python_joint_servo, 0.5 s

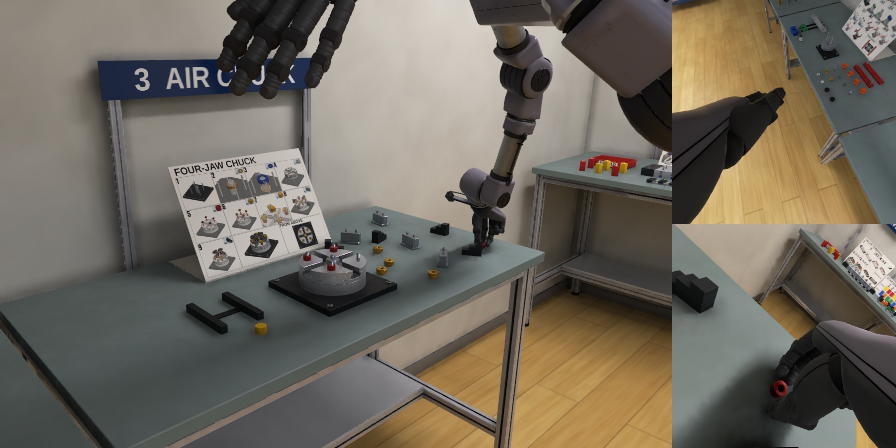R joints -47 20 53 -6 -38 157, -213 -544 865, 0 0 -100, -77 -64 0, 26, tips 15 25 124, 22 67 125, 5 65 125, -11 40 66, -27 38 59. L joints 21 46 134 57 -113 81, 447 331 1402, -6 -50 -87, -78 -52 35, 29, tips 55 -104 74, 30 -143 97, 5 -154 102, -20 -144 98, -44 -120 88. Torso joints 768. Base. Camera 556 882 1410, -22 -93 -30, -97 23 1
right.servo_j([-0.818, 0.342, 0.924, -0.107, -0.658, 2.734])
right.gripper.move(0.026)
right.move_thumb(0.015, 0.025, 0.124)
right.move_index(0.022, 0.067, 0.125)
right.move_middle(0.005, 0.065, 0.125)
right.move_ring(-0.011, 0.040, 0.066)
right.move_little(-0.027, 0.038, 0.059)
left.servo_j([0.366, 0.807, 2.339, 0.995, -1.966, 1.421])
left.gripper.move(0.029)
left.move_thumb(0.055, -0.104, 0.074)
left.move_index(0.030, -0.143, 0.097)
left.move_middle(0.005, -0.154, 0.102)
left.move_ring(-0.020, -0.144, 0.098)
left.move_little(-0.044, -0.120, 0.088)
torso.move(0.768)
base.move(0.000, 0.000, 0.000)

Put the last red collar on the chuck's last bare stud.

right.servo_j([-0.810, 0.338, 0.913, -0.113, -0.657, 2.736])
right.gripper.move(0.003)
right.move_thumb(0.015, 0.033, 0.125)
right.move_index(0.022, 0.059, 0.125)
right.move_middle(0.005, 0.056, 0.125)
left.servo_j([0.366, 0.811, 2.339, 0.999, -1.965, 1.423])
left.move_index(0.031, -0.143, 0.097)
left.move_middle(0.005, -0.153, 0.102)
left.move_little(-0.044, -0.122, 0.085)
